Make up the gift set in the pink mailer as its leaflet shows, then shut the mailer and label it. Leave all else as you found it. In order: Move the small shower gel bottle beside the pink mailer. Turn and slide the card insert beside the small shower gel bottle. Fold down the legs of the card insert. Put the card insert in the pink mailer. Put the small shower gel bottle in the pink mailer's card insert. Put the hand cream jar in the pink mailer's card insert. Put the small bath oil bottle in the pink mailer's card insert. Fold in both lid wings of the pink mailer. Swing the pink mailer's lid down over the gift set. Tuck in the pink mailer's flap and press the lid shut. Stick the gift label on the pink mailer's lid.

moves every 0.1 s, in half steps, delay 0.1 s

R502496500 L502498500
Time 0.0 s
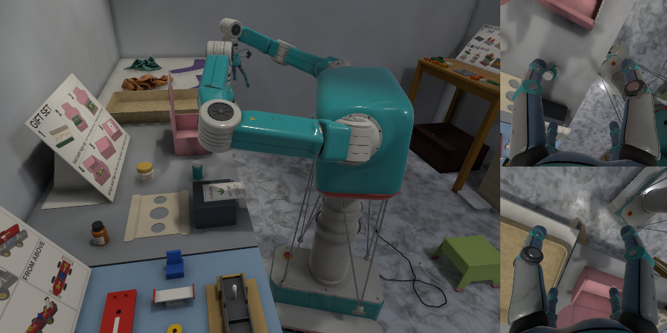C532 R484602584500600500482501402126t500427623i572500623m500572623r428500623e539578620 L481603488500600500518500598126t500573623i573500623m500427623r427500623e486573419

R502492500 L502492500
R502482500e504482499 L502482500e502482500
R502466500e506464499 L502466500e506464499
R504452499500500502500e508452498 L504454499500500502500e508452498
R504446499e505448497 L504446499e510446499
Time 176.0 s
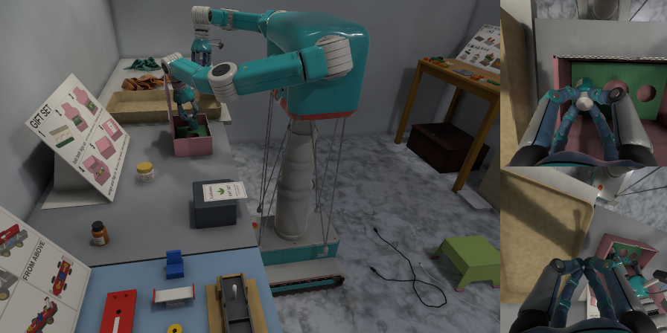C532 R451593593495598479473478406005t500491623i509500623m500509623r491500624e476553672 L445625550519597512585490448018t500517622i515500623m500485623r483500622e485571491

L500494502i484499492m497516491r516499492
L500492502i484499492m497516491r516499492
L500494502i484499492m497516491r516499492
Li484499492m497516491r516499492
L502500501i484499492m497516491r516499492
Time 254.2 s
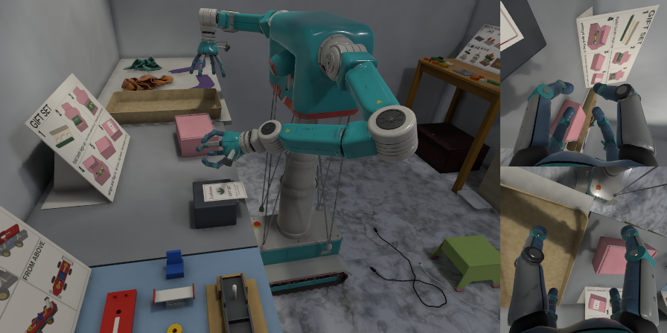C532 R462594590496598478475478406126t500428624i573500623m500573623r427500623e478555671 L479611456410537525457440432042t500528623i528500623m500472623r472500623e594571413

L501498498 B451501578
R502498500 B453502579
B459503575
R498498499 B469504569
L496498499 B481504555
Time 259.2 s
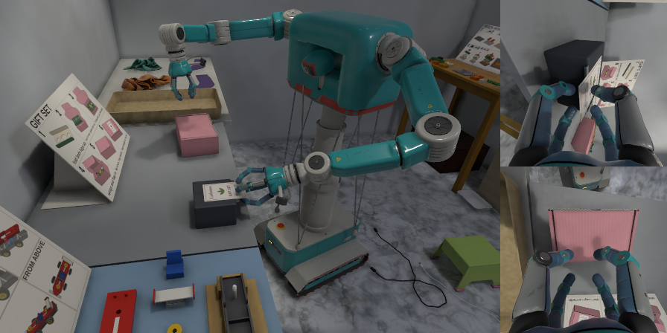C532 R443601542514599492452500412043t500472623i528500623m500528623r472500623e470557610 L499627433407537503474440425031t500522623i524500623m500477623r479500624e616582429

Lt500495500i496500500m500505500r506500500
Lt500495500i496500501m500505500r506500500
Lt500495500i496500501m500505500r506500500
Lt500495500i495500500m500506500r506500500
Lt500495500i493500500m500506500r507500500
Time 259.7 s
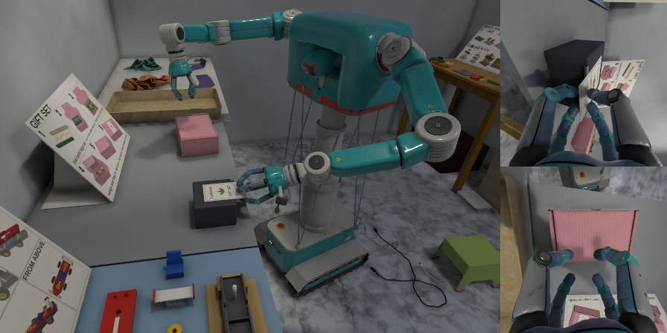C532 R443601542514599492452500412043t500472623i528500623m500528623r472500623e470557610 L499627433407537503474440425017t500514623i519500624m500484623r486500624e616582429

Lt500495499i493500499m500506499r507500499
Lt500495499i494500499m500506499r507500499
Lt500495500i494500499m500506500r506500499
Lt500501500i495500500r501500499
Lt500501500i495500500m500501499
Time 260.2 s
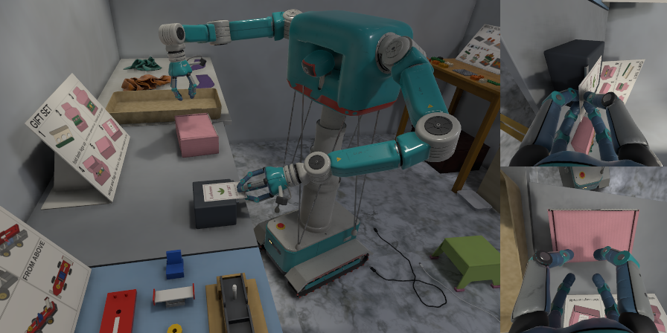C532 R443601542514599492452500412043t500472623i528500623m500528623r472500623e470557610 L499627433407537503474440425006t500509624i510500623m500489625r492500625e617582429

Lt500496498i497500498m500506497r506500497
Lt500491496i492500495m500511494r513500494
Lt500488494i488500492m500516491r519500490
Li486500491m500516490r519500488
L506494500t500489494i485500491m500517490r520500488
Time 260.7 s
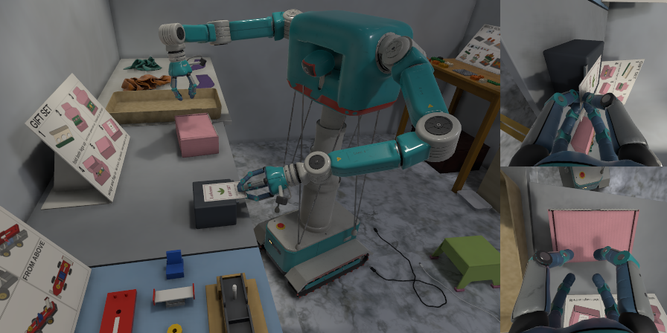C532 R443601542514599492452500412043t500472623i528500623m500528623r472500623e470557610 L499627433407536503474440425001t500507623i508500622m500492623r493500624e617582429

L519490503
L533480506i486500491
L541470508
L532456512t500491495i489500493m500512493r516500490
L520450522t500493496i492500496m500510495r514500492
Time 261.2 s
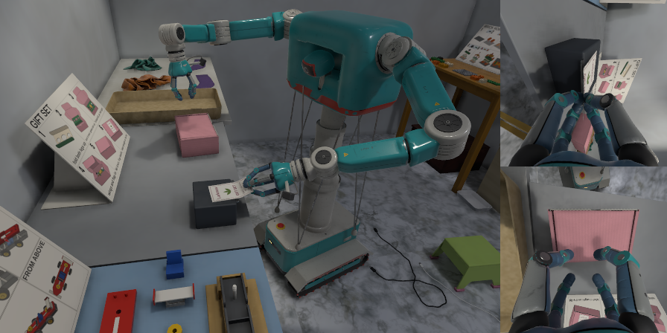C532 R443601542514599492452500412043t500472623i528500623m500528623r472500623e470557610 L505621435407537502474440425000t500506623i507500622m500493623r494500624e623577428

L505454542
L485468570500498500500
L467486589501498498500r515500491
L460494593501498498500e448546515
L459496591500498498500e442552523
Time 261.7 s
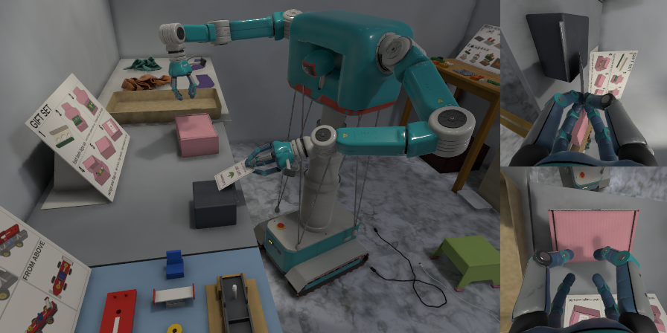C532 R443601542514599492452500412043t500472623i528500623m500528623r472500623e470557610 L501615450407538502474440424000t500507623i507500622m500493623r494500624e617581429

L462496592500498498500
L460494595501498498500
L460496593501498498500m501509494r515500490
L460496593500498498500m501509495
L461496590500496498500m501509495
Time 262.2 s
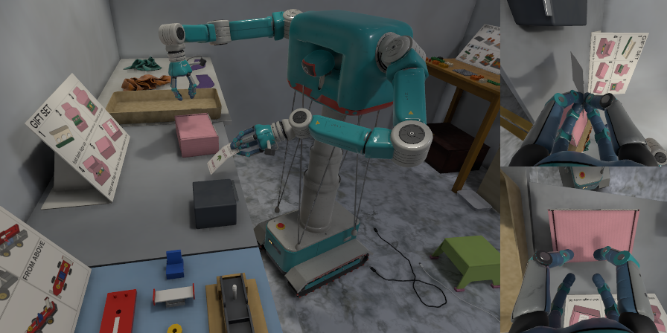C532 R443601542514599492452500412043t500472623i528500623m500528623r472500623e470557610 L490615475408540500475441423000t500507623i507500622m500493623r494500624e599593437

L460494593m501509495
L460496593501498498500m501509495
L462498592501498498500m501509495r516500490
L460496593m501509495
L460496593500498498500m501509495
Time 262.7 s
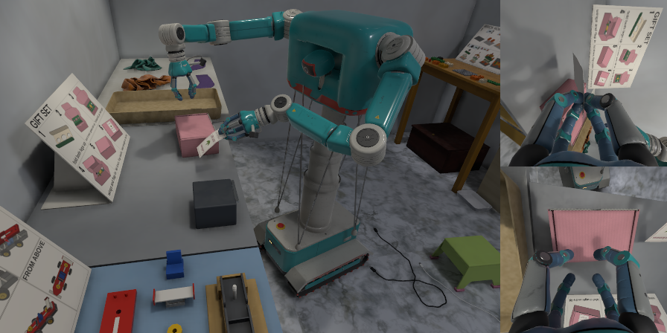C532 R443601542514599492452500412043t500472623i528500623m500528623r472500623e470557610 L478614502409541498475442422000t500507623i507500622m500493623r494500624e579600453

L462496592500496498500i492500496m501509496
L462496592501496498500i491500495m501510494r513500492
L460498595m501511494
L462496592500498498500m501512494
L461496590500498498500m501512494
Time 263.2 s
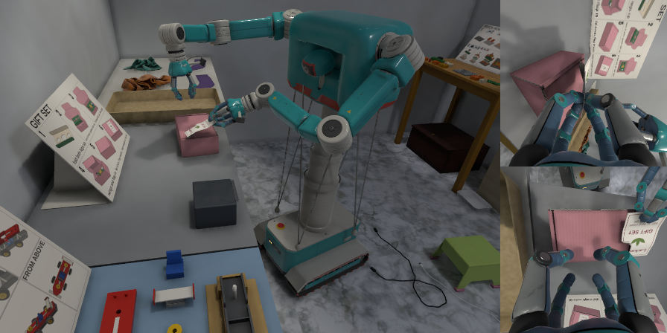C532 R443601542514599492452500412043t500472623i528500623m500528623r472500623e470557610 L466614526410543496476443421002t500507623i507500622m500491624r495500623e562601475

L465496581m501512493
L474496567502498500500m501512493
L484496543m501511494
L494498518m501511494
Lm501511494
